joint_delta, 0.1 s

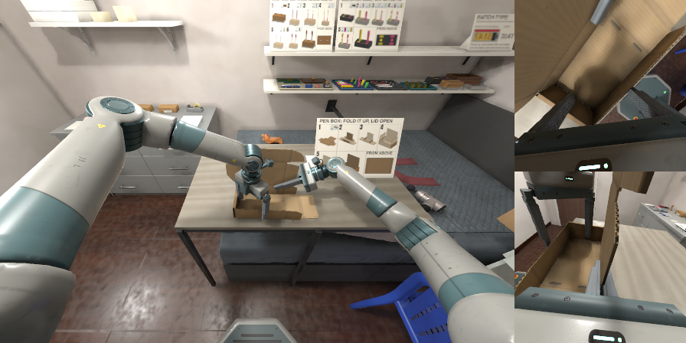R joints 46 34 -49 76 -68 65 -74, 664 -91 58, 1 89 -45, 100 -1 -1, 3. L joints 96 14 -117 99 -89 64 41, 563 22 45, 0 1 -100, -68 -74 -1, 127. Torso joints 753. Base. Head 0 43. Camera 138 -1 643, 73 0 -68, 0 -100 0

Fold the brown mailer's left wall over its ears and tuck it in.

R505501493494493509497498 L488507495497489491501501 B500500500 E500500
